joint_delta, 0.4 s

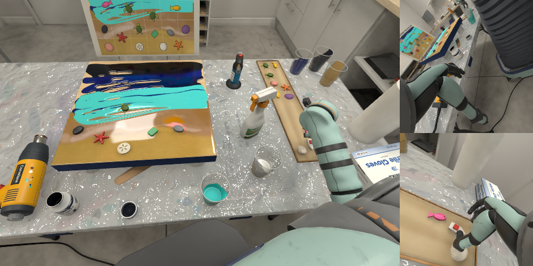R joints -7 29 25 111 41 -131 151, 268 -588 54, 21 -14 -97, -53 -85 0, 30, tips 13 10 93, 13 70 94, 6 36 63. L joints -21 68 21 90 139 -99 -53, 270 518 101, -7 -3 -100, -41 91 0, 81, tips 13 16 100, 18 -95 101, 3 -95 102. Torso joints 257. Base. Head -25 50. Camera 116 -32 612, 49 -27 -83, -42 -91 5

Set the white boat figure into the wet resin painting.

R500500500500500500500529t500480511i500520510m500500500 Lt500500500i500500500 B500500500 E501500
